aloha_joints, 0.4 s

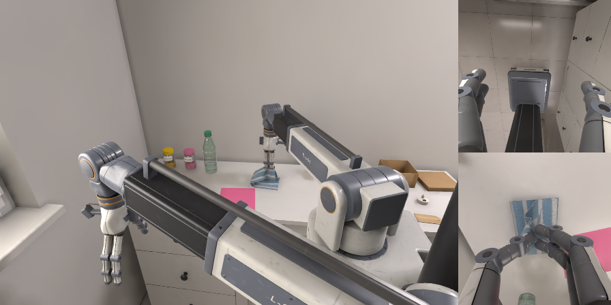R joints 65 93 110 0 -92 -149, 272 -655 890, 0 -1 -100, 12 99 -1, 0, tips 0 -7 143, 12 8 145, -12 7 145. L joints -22 103 161 0 -103 112, 577 -42 992, 0 0 -100, 0 -100 0, 126, tips 0 75 145, 12 -74 147, -12 -74 147. Torso joints 601. Camera 242 363 1478, 18 -87 -46, -98 -18 -5
[-0.381, 1.789, 0.161, -0.001, -1.790, 1.951, 1.00, 0.000, 0.075, 0.145, 0.012, -0.074, 0.147, -0.012, -0.074, 0.147, 1.142, 1.616, 0.110, 0.001, -1.608, -2.598, 0.00, 0.000, -0.007, 0.143, 0.012, 0.008, 0.145, -0.012, 0.007, 0.145, 0.601]

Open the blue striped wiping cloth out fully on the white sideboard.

[-0.381, 1.789, 0.161, -0.001, -1.790, 1.951, 1.00, 0.000, 0.075, 0.145, 0.012, -0.074, 0.147, -0.012, -0.074, 0.147, 1.136, 1.780, 0.123, 0.001, -1.773, -2.591, 0.00, 0.000, -0.005, 0.142, 0.012, 0.006, 0.144, -0.012, 0.005, 0.144, 0.601]
